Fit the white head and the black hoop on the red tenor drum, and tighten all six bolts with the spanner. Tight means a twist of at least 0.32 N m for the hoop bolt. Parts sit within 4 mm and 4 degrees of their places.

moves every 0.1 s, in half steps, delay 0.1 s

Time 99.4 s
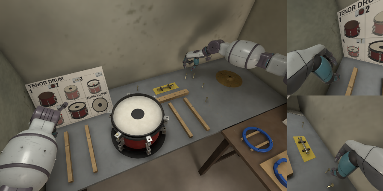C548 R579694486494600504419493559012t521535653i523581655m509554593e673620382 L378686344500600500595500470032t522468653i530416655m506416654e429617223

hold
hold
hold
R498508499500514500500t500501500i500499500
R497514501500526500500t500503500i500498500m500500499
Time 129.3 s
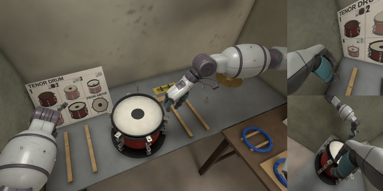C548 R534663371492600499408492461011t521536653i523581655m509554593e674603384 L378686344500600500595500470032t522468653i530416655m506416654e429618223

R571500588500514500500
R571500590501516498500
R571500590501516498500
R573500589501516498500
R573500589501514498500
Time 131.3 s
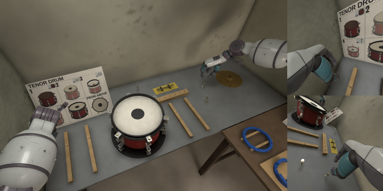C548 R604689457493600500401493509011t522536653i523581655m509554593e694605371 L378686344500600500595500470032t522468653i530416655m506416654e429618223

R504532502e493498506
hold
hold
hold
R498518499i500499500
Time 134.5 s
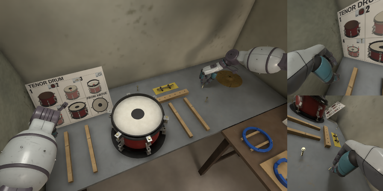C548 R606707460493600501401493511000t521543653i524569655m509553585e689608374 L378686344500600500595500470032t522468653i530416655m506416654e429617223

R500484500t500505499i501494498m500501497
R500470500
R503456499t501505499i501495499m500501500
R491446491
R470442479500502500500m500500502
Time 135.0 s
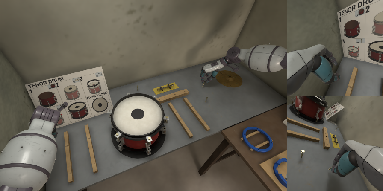C548 R606701460493600501401493511000t521543653i525569655m509555581e691607373 L378686344500600500595500470032t522468653i530416655m506416654e429617223

R444446463500504500500t502504499
R425452452500506500500
R412458443500506500500i500496498m500500501
R409462440500506500500
R411460441499506502500
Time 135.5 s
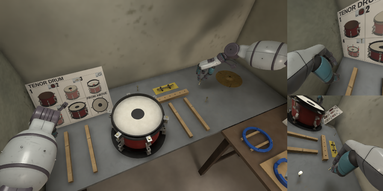C548 R592688450494600501401493515000t521542653i525568655m509555583e695604370 L378686344500600500595500470032t522468653i530416655m506416654e429617223

R411460441499506502500
R410460443499504502500
R410462443499504502500
R410460443500506500500e475494521
R408458442500506500500e469488525
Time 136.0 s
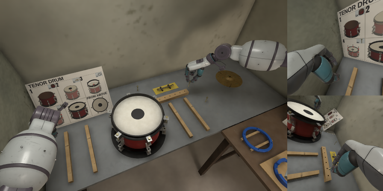C548 R568678435493600501402493520000t522542653i524569655m509555583e692604373 L378686344500600500595500470032t522468653i530416655m506416654e429617223

R406456441499506502500e464494525
R409460440499506502500e458494529
R409462440500506500500e453492531
R408458442500506500500e443496533
R410462443500506500500e438498533
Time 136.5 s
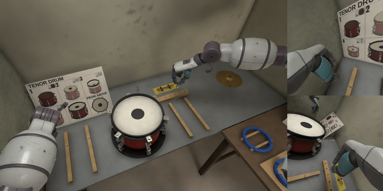C548 R544667419493600502404493525000t522542653i524569655m509555583e681602380 L378686344500600500595500470032t522468653i530416655m506416654e429618223

R410462443500506500500e438490533
R412466442500506500500e434488533
R413464444e426488532
R423468451502504501500
R441482461502504501500
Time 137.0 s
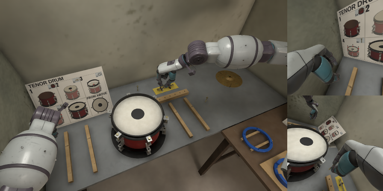C548 R521657404494600502405494530000t522542653i524569655m509555583e664600388 L378686344500600500595500470032t522468653i530416655m506416654e429618223

R464504472
R482520487
R494526495499500502500
R499520497
R501508498
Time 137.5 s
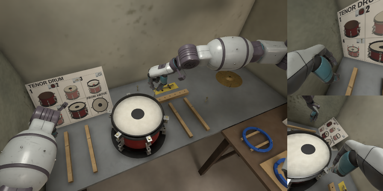C548 R512659398494600502406493532000t522542653i524569655m509555583e655600391 L378686344500600500595500470032t522468653i530416655m506416654e429617223

R500504500
R500502500
R500502500
hold
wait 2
R503504499503502499500
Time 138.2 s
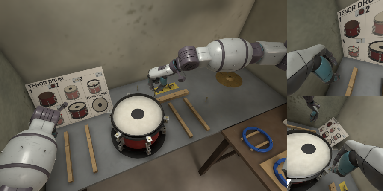C548 R512660398493600502406493532000t522542653i524569655m509555583e655601391 L378686344500600500595500470032t522468653i530416655m506416654e429617223

R504508495
R503508495504500500500
R501506498504500500500
R498506499503500499500t500505498m500500501
R497506501
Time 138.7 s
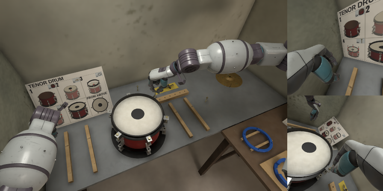C548 R512661397494600505406492533000t522542653i524569655m509555583e656602391 L378686344500600500595500470032t522468653i530416655m506416654e429617223

R497506501
R499506502
R500510500
R500516500
R498524499e497500501
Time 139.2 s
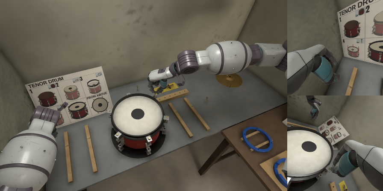C548 R512664397494600506406492533000t521543653i524569655m509555584e655602391 L378686344500600500595500470032t522468653i530416655m506416654e429617223

R497530501
R497528501
R500526500
R500518500
R500510500
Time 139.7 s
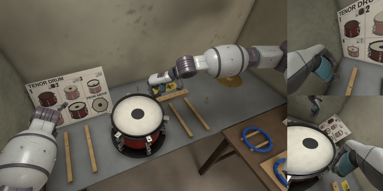C548 R512671397494600505406492533000t521543653i524569655m509555584e654604392 L378686344500600500595500470032t522468653i530416655m506416654e429617223

R500504500
hold
hold
R502500501502500505500
R503500499504500511500
hold
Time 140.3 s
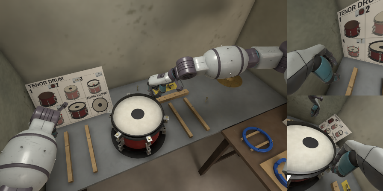C548 R512671398493600506406491533000t521543653i524569655m509555584e655604391 L378686344500600500595500470032t522468653i530416655m506416654e429617223

R503502499
R500502500
R500504500502500501500
R500504500
R500504500
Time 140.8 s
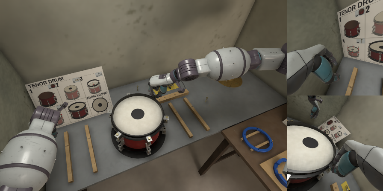C548 R512672398489599508406487532000t521543653i524569655m509555584e657605391 L378686344500600500595500470032t522468653i530416655m506416654e429617223

Rt501502500
R500502500498500499500
R499502502497500496500
R498502504495500496500
R499502502495500496500
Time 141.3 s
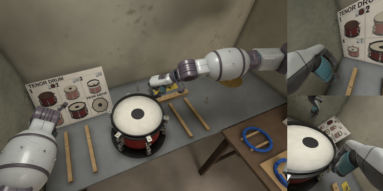C548 R512672398490599507406488532000t521544653i524570655m509555584e656605391 L378686344500600500595500470032t522468653i530416655m506416654e429617223

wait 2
Rt500502499i501496499
Rt500501500i500499500
Rt500499500i500501500
hold
Rt500499500i500501500
Rt500498500
Rt500496500i499503500
Rt500494500i499505499
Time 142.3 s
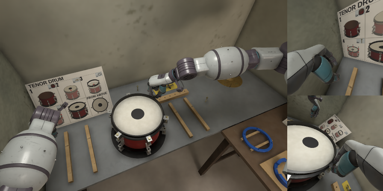C548 R512672398492600505406490533000t521543653i524572655m509555584e655605391 L378686344500600500595500470032t522468653i530416655m506416654e429617223

hold
Rt500498500m500500501
Rt500501500m500500503
hold
R499500502m500500503
Rm500500503
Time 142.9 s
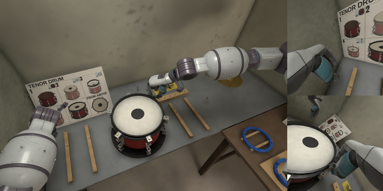C548 R512673398492600505406490533007t521538653i523577655m509555586e655605391 L378686344500600500595500470032t522468653i530416655m506416654e429617223

hold
R501496498m499500503
R501492498m499500503
R501482498
R503474499t500497500i499503500m500500502
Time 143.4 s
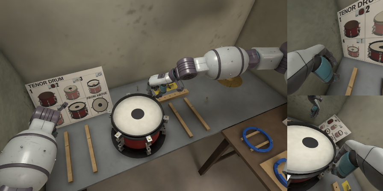C548 R512672398491599505406490533007t521538653i523577655m508554591e655605391 L378686344500600500595500470032t522468653i530416655m506416654e429617223

R512464503i499504500
R525460507
R554480516i500502500e550488482
R582510523e578494470
R599528529498502499500
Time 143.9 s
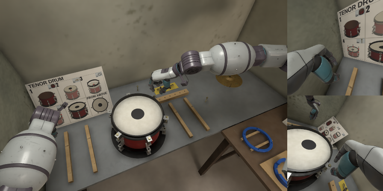C548 R517664399491599506406490533011t521536653i523581655m508554593e661602389 L378686344500600500595500470032t522468653i530416655m506416654e429617223

R603528530
R601528529
R598530530498502499500
R598528530
R601528529
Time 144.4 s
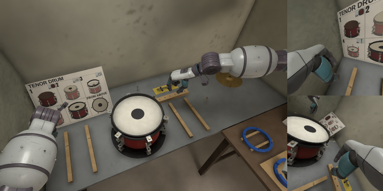C548 R543672407492600505406490534011t521536653i523581655m508554593e684603378 L378686344500600500595500470032t522468653i530416655m506416654e429618223

R601528529499500497500
R600528531
R598530530496502498500
R598530530
R599530528e549498452
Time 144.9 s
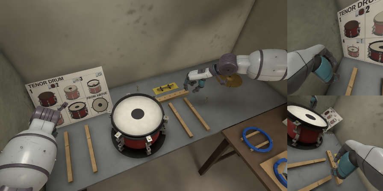C548 R569679415492600504407492535012t521536653i523581655m508554593e702603364 L378686344500600500595500470032t522468653i530416655m506416654e429618223

R599528528e547500451
R599528528498502499500e542502453
R597528528
R586540524
R565544521
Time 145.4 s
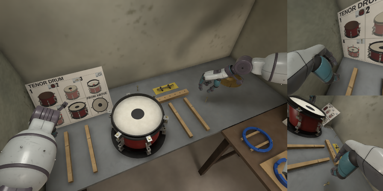C548 R593685422493600503407492536012t521536653i523581655m508554593e713602352 L378686344500600500595500470032t522468653i530416655m506416654e429617223

R536546512
R515542505
R504528502
hold
R501500498501500498500
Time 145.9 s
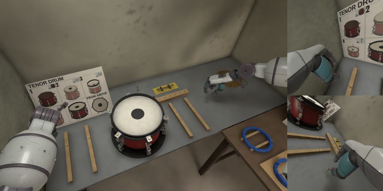C548 R605696426493600502407492536012t521536653i523581655m508554593e714602351 L378686344500600500595500470032t522468653i530416655m506416654e429618223

hold
hold
R497520501500494500500
R497538503500488500500t501502500i500498500
R497540503500490500500t500500501i499500500
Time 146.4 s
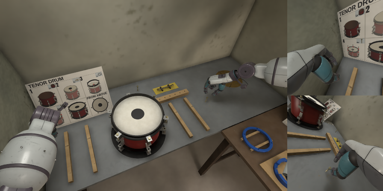C548 R605698425493600503406493534012t521536653i523581655m508554593e714602351 L378686344500600500595500470032t522468653i530416655m506416654e429617223

R496530503500494500500t500503500i500498500
R498528499t500499500i500501500
R500526500
R500516500i500501500
hold
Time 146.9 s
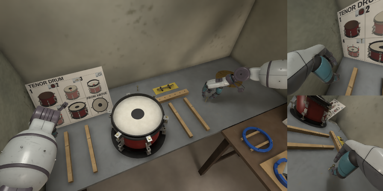C548 R604707426493600502405493529011t521536653i523580655m508554593e710603355 L378686344500600500595500470032t522468653i530416655m506416654e429617223

hold
hold
Rt500501500i500499500
Rt500504500i500496500
hold
Rt500504500i500496500
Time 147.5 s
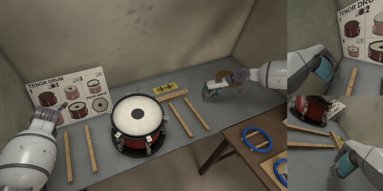C548 R604707426493600502405493529008t521538653i523579655m508554593e710603356 L378686344500600500595500470032t522468653i530416655m506416654e429617223

Rt500503500i501496500
Rt500503500i501496500
Rt500503500i501496500
Rt500503500i500496500
Rt500504500i500496500
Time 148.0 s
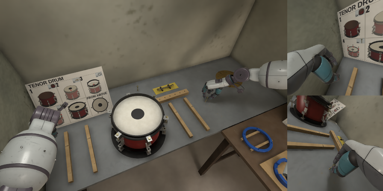C548 R604707426493600502405493529001t522542653i524573655m508554593e710603356 L378686344500600500595500470032t522468653i530416655m506416654e429617223

Rt500501500i500499500
Rt500503499i500496499m500500498
Rt501506498i501494498m500499496
hold
Rt500507498i501493498m500500496
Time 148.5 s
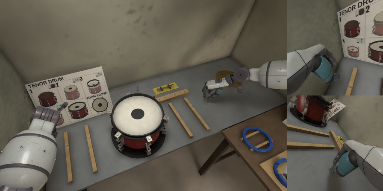C548 R604707426493600502405493529000t522544653i524571655m508554590e710603355 L378686344500600500595500470032t522468653i530416655m506416654e429617223

Rm500500496
Rm500500496
Rm500500496
R500500500
R500492500t501505499i501495498m500500496
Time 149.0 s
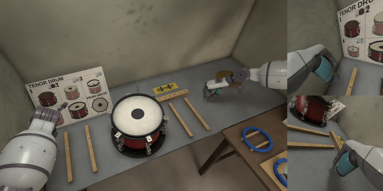C548 R604707426493600502405493529000t521544653i524571655m508554584e710603355 L378686344500600500595500470032t522468653i530416655m506416654e429617223

R500480500m500501497
R500462500t501504499i500496499e513504486
R498448499500502500500m500501500
R483436494500504500500i500497499m500500501
R465432486500508500500m500500502
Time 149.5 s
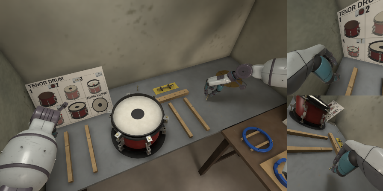C548 R604699426494600503405493530000t521544653i524571655m508555581e713603353 L378686344500600500595500470032t522468653i530416655m506416654e429618223

R439428480500514500500
R424430474498518499500
R416428472500520500500m500500501
R417430470500520500500
R417430470500520500500t501503499
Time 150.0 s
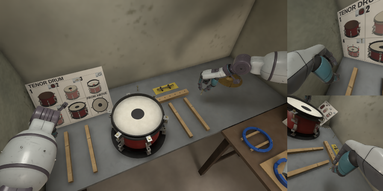C548 R586680419494600503410493543000t521544653i524571655m508555583e711601354 L378686344500600500595500470032t522468653i530416655m506416654e429618223

R417430470499520502500
R416428472500520500500
R414428471500520500500
R412434470500520500500
R409442469500522500500
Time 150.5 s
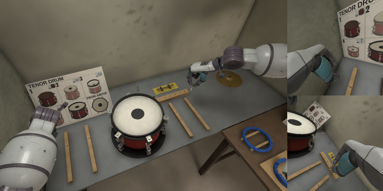C548 R565661412494600504420493559000t521544653i524571655m508555583e702601364 L378686344500600500595500470032t522468653i530416655m506416654e429617223

R403452466500524500500e413494570
R397466465500524500500e401490571
R393482464502524501500e386490570
R392496463501526498500e375494570
R392500463501526498500e364494565
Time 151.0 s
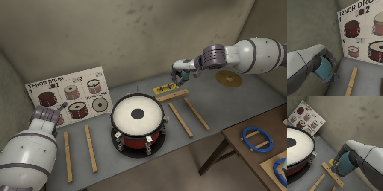C548 R539652403495600505434493575000t521544653i524571655m508555583e679600381 L378686344500600500595500470032t522468653i530416655m506416654e429617223

R393500464502526501500e360494554
R394502462502526501500e355496545
R394500462500524500500e349494536
R392504461501524498500e348496529
R391504460501526498500e344498518
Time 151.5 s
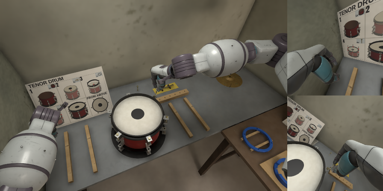C548 R514652394496600506452493587000t521544653i524571655m508555583e642599395 L378686344500600500595500470032t522468653i530416655m506416654e429617223

R391504460501526498500e345498507
R392504461501526498500e347498497
R394502462502526501500e349500487
R394500462502526501500e354502478
R393500464502524501500e356502468
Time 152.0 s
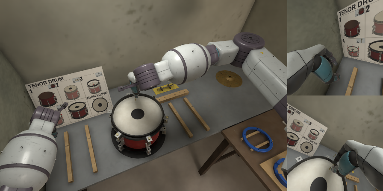C548 R483653383498600506476493597000t521544653i524571655m508555583e602598396 L378687344500600500595500470032t522468653i530416655m506416654e429618223

R393502464500524500500e362502460
R400504464500524500500e372504454
R407502468502522501500e384488451
R426506474502518501500e410474456
R449516481502512501500e437484469
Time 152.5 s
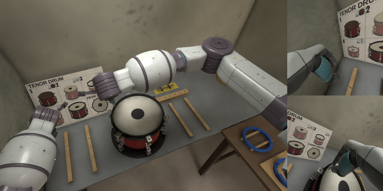C548 R459653375500600506496494600000t521544653i524571655m508555583e568598385 L378686344500600500595500470032t522468653i530416655m506416654e429617223

R475524493502506501500
R492532498
R497520501
R500514500
R500508500
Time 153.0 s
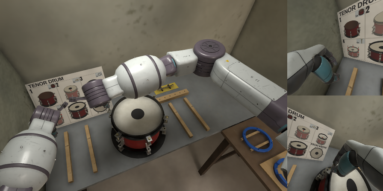C548 R452659372500600507502493600000t521544653i524571655m508555583e559598380 L378686344500600500595500470032t522468653i530416655m506416654e429618223

R498504499
hold
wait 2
R498502499
R496506498
R496508498498500499500
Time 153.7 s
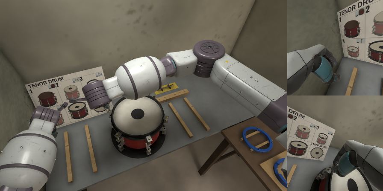C548 R451660372500600507502493600000t521544653i524571655m508555583e559599380 L378686344500600500595500470032t522468653i530416655m506416654e429618223

R497508501
R499506502
R502504501
R504504502
R502506501
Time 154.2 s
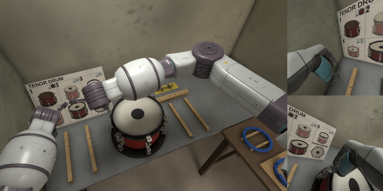C548 R451662372500600506502494600000t521544653i524571655m508555583e558600380 L378686344500600500595500470032t522468653i530416655m506416654e429618223

R500512500
R498516499
R500524500e496506498
R500530500
R502530501
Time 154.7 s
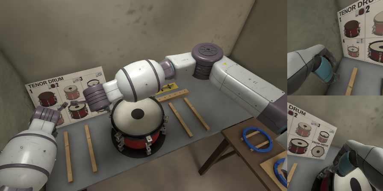C548 R451665372500600506502494600000t521544653i524571655m508555583e558602380 L378686344500600500595500470032t522468653i530416655m506416654e429618223

R502528501
R500518500
R500510500
hold
hold
